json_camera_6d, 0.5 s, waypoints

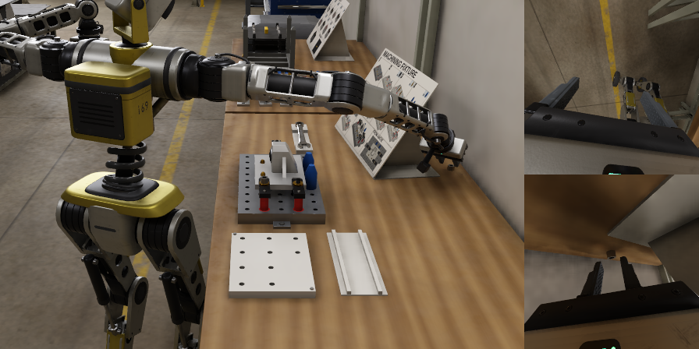R 519 -39 1703, 42 37 83, -82 -24 52, 31. L -521 -300 1891, -2 91 41, 94 16 -31, 110. Base. Camera 690, 2 -91 -41
{"right": {"position": [0.519, -0.039, 1.703], "rotation": [-0.391, 0.898, -0.203, -0.821, -0.241, 0.517], "gripper": 0.031}, "left": {"position": [-0.521, -0.300, 1.891], "rotation": [0.347, -0.378, 0.858, 0.938, 0.156, -0.310], "gripper": 0.110}, "base": [0.000, 0.000, 0.000]}

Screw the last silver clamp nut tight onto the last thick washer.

{"right": {"position": [0.532, -0.029, 1.728], "rotation": [-0.391, 0.897, -0.204, -0.822, -0.241, 0.517], "gripper": 0.031}, "left": {"position": [-0.520, -0.300, 1.892], "rotation": [0.347, -0.378, 0.858, 0.938, 0.157, -0.310], "gripper": 0.110}, "base": [0.000, 0.000, 0.000]}
